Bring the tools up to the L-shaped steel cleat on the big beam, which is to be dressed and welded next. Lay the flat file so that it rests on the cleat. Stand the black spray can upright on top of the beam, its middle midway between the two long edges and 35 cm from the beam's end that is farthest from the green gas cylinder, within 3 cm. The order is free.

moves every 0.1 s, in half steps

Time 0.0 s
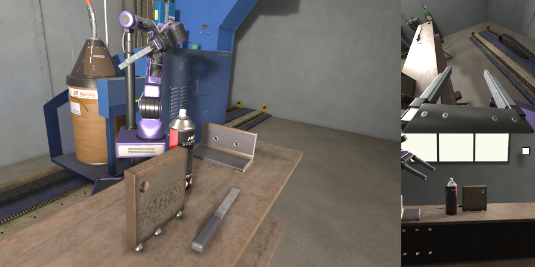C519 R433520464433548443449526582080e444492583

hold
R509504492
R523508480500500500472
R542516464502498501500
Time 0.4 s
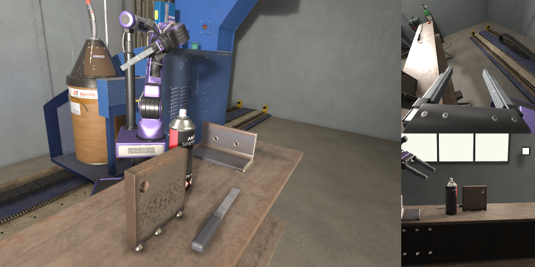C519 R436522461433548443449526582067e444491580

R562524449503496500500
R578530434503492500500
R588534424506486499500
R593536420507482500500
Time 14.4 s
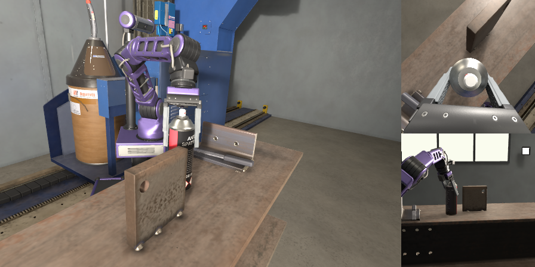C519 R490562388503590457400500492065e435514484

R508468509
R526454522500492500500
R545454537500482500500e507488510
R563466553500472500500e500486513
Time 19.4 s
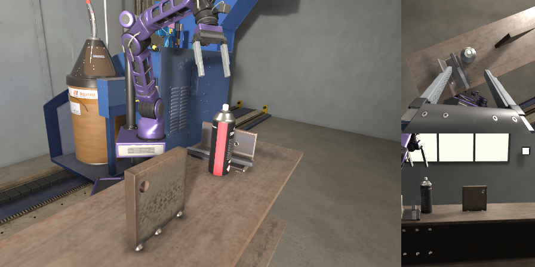C519 R510521429520590463413499451080e436498504

hold
hold
hold
hold
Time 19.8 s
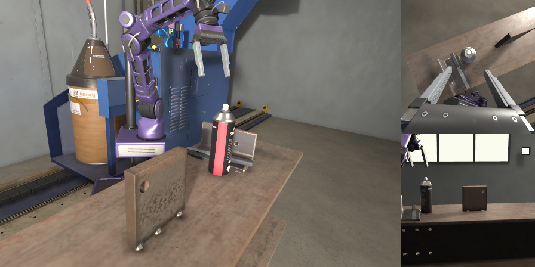C519 R510521429520590463413499451080e436498504

done
